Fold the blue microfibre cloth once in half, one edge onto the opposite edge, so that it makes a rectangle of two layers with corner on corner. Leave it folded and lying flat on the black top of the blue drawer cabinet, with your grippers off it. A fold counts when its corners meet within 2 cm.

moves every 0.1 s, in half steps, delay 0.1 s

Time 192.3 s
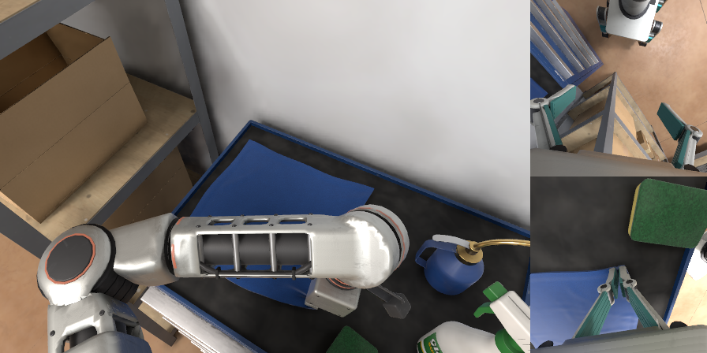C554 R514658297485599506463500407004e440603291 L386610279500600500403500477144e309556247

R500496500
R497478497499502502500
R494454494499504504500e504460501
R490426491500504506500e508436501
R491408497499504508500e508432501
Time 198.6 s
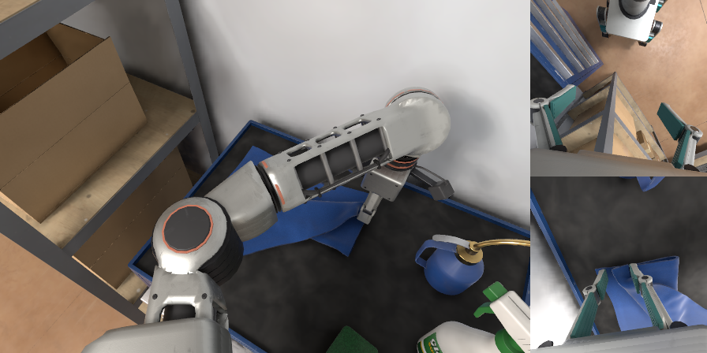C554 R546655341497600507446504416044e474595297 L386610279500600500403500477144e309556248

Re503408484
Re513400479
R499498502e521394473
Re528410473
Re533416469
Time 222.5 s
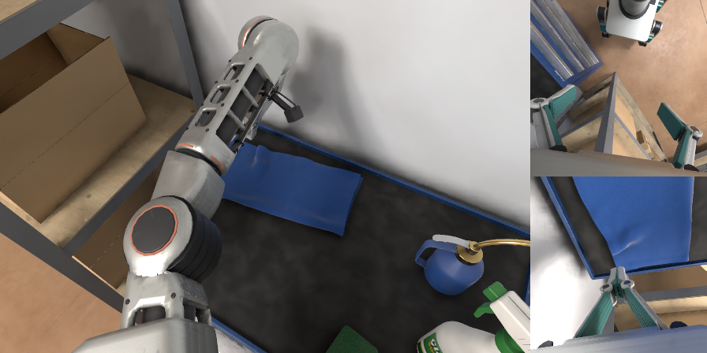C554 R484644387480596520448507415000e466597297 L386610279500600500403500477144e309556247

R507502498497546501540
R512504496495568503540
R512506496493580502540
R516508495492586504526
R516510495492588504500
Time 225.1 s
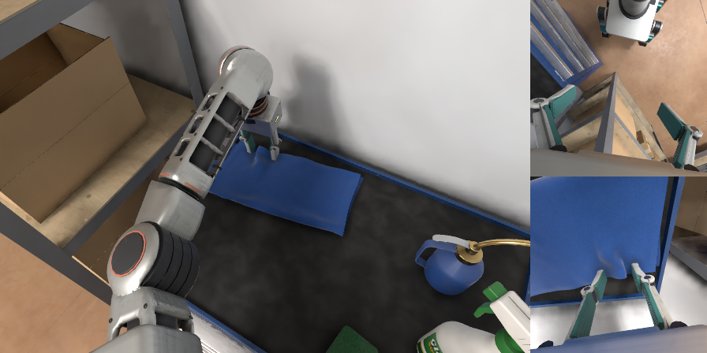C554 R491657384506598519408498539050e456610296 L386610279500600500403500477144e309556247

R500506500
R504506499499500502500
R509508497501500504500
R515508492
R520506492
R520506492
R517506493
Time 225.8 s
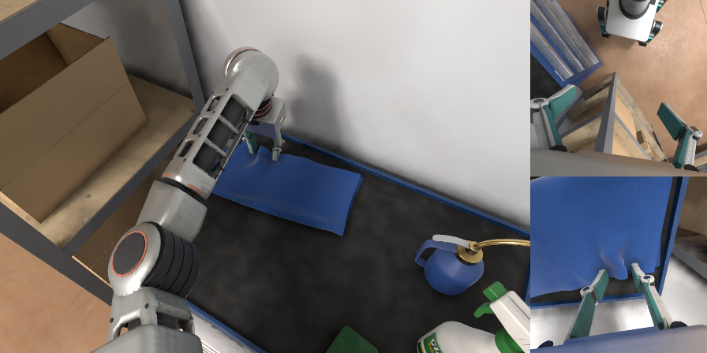C554 R493657383504598519408496539048e456611296 L386610279500600500403500477144e309556247

R513506494
hold
R504506499
hold
hold
hold
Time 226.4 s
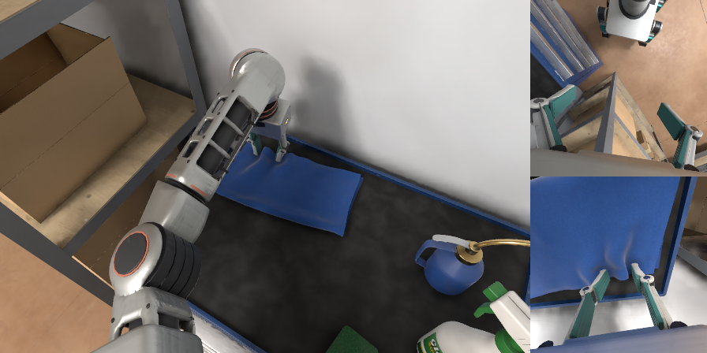C554 R495657383504598519408496539048e457611296 L386610279500600500403500477144e309556247

R499506502
R495508503
R492508504501500503500
R490508505
R490508505
hold
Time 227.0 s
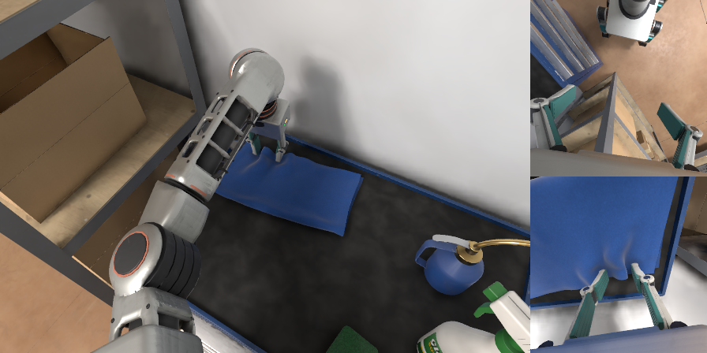C554 R494657383504598519408496539049e456611296 L386610279500600500403500477144e309556247

R494510504
hold
hold
hold
R497510501499500502528
hold
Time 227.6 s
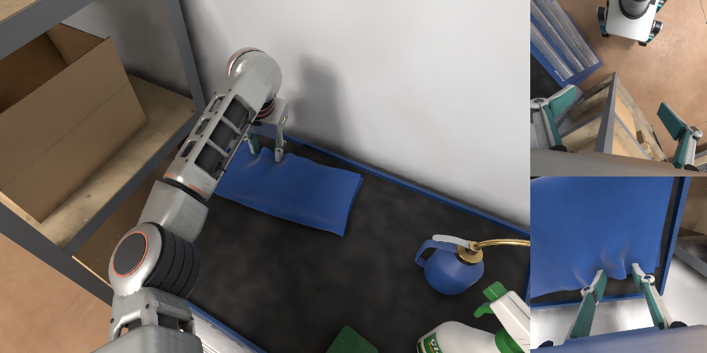C554 R493657383504598519408496540050e457611296 L386610279500600500403500477144e309556247

hold
hold
R502508501
R502504501
hold
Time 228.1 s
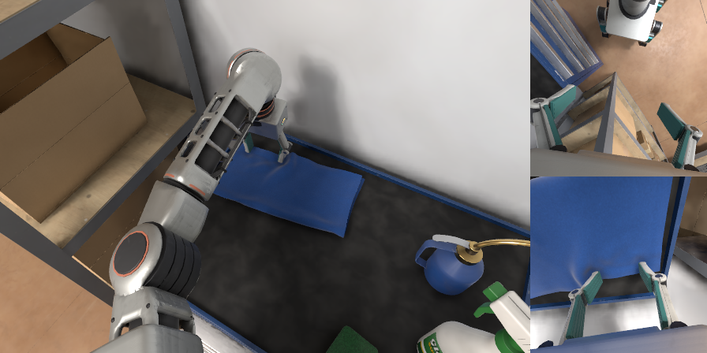C554 R493658383503598519408495540076e457611296 L386610279500600500403500477144e309556247

hold
R500490500
R502476501
R515458494
R530444487
R554444476501500498500
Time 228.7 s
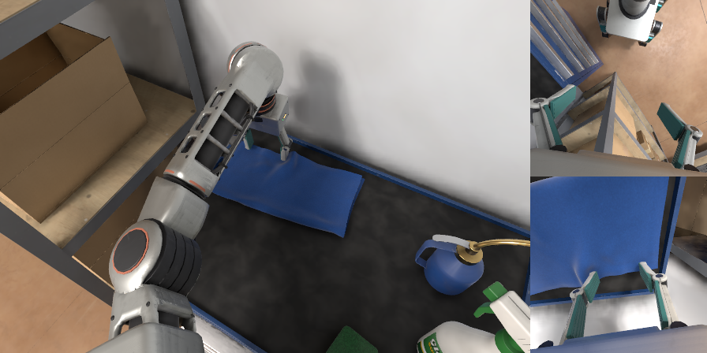C554 R495652383503598519408495539078e457608296 L386610279500600500403500477144e309556247

R575454466
R589470460
R595484456
R597498454
R597510454
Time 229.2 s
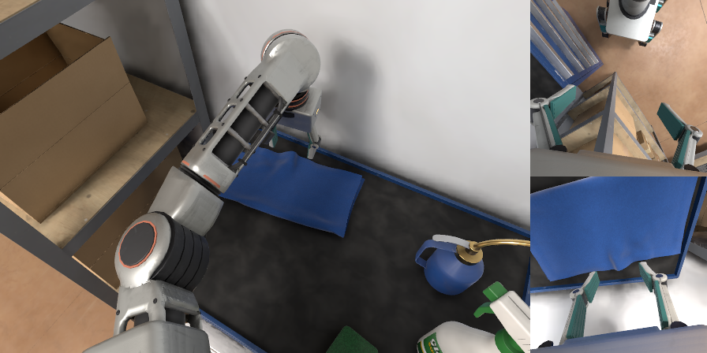C554 R512646375504598520408495539078e462606297 L386610279500600500403500477144e309556247

R595524456
R590538458499500497500
R575548466
R557554475
R535550482
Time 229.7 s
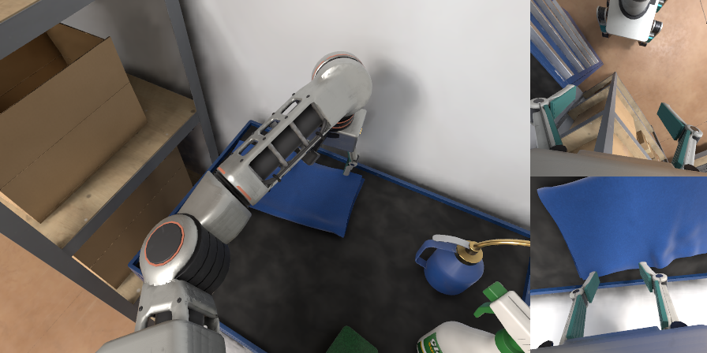C554 R529653367504598519408496539078e468610297 L386610279500600500403500477144e309556247

R518544489
R508528496
R503516499
hold
hold
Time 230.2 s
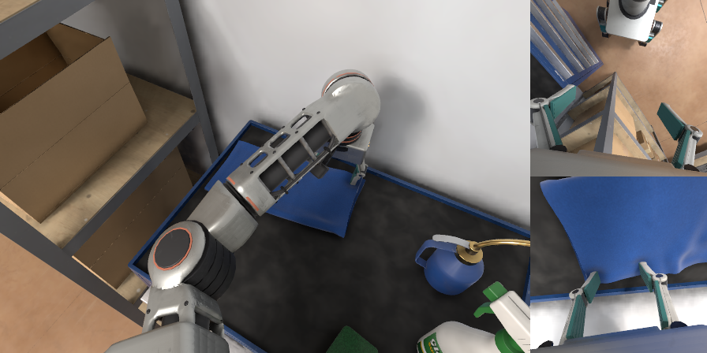C554 R532658366505598519408497539077e469613297 L386610279500600500403500477144e309556247

hold
hold
R503510499
R509508492
R517508487
R524506478
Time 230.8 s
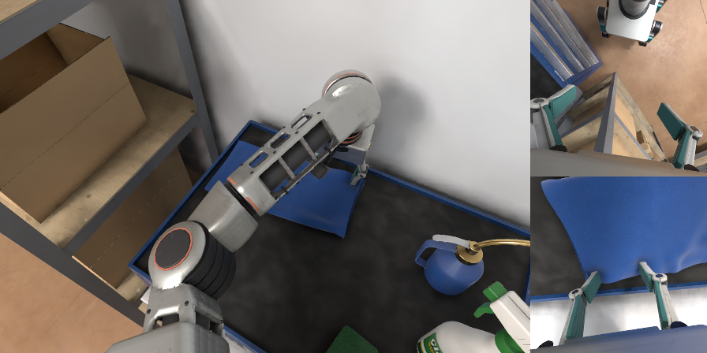C554 R533658365505598519408497539077e469613297 L386610279500600500403500477144e309556247

R528506478
R526506479
R520506485
R511506491
R506506496498500499500
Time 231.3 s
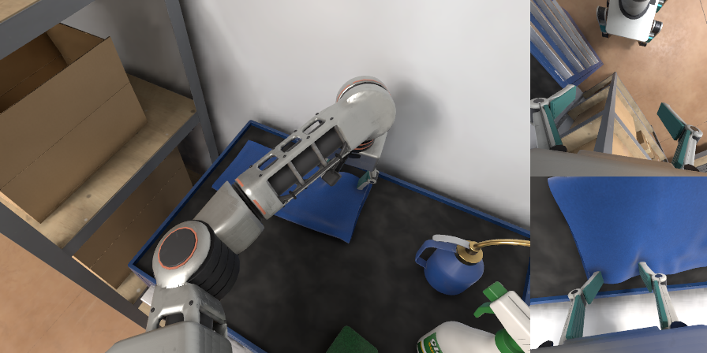C554 R537658361505598520408496539076e470613297 L386610279500600500403500477144e309556247

hold
hold
hold
R502488501
R501470498
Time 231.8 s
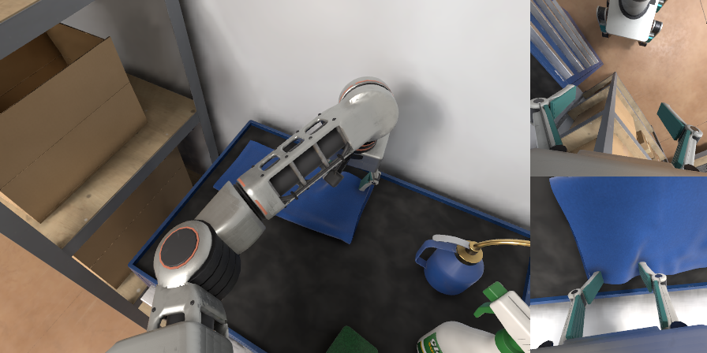C554 R537658361505598519408497539076e470613297 L386610279500600500403500477144e309556247

R499442496
R493414489
R485392476
R479384461
R471384446
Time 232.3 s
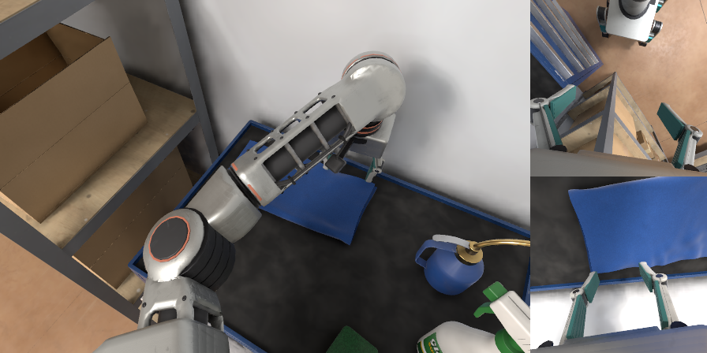C554 R536641358505598519408497539078e468602297 L386610279500600500403500477144e309556247

R463388433
R457396420
R452406415
R455422420
R462440431e444432473
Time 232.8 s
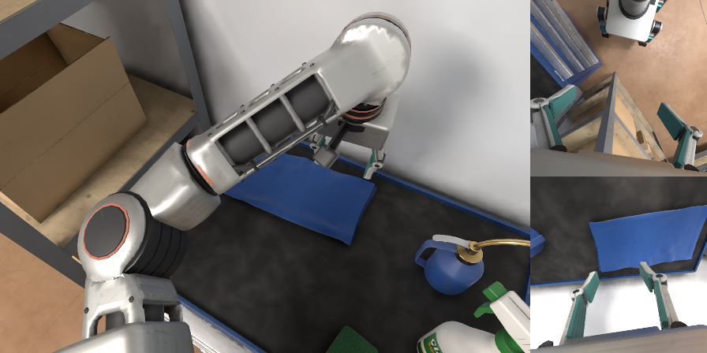C554 R527620342505598520408497539078e454587294 L386610279500600500403500477144e309556247

R475462454e465452480
Re486476491
hold
hold
hold
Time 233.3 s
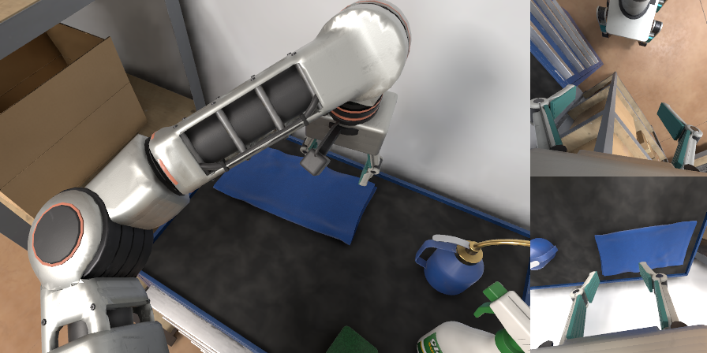C554 R524615337505598519408497539078e450582292 L386610279500600500403500477144e309556247

hold
hold
hold
hold
hold
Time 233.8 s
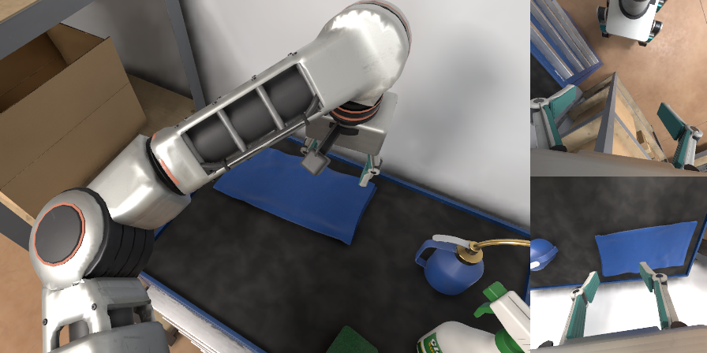C554 R524615337505598519408497539078e450582292 L386610279500600500403500477144e309556247

hold
hold
hold
hold
hold
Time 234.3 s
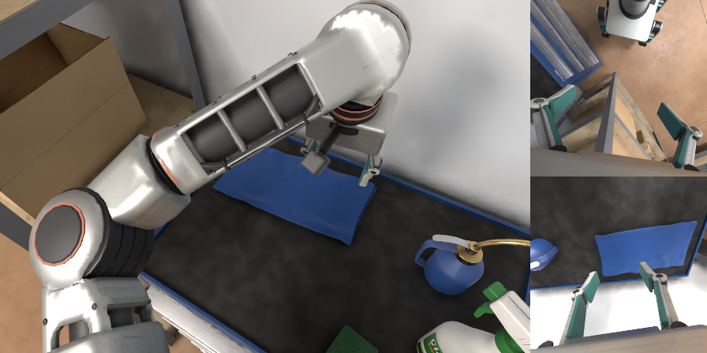C554 R524615337505598519408497539078e450582292 L386610279500600500403500477144e309556247

done
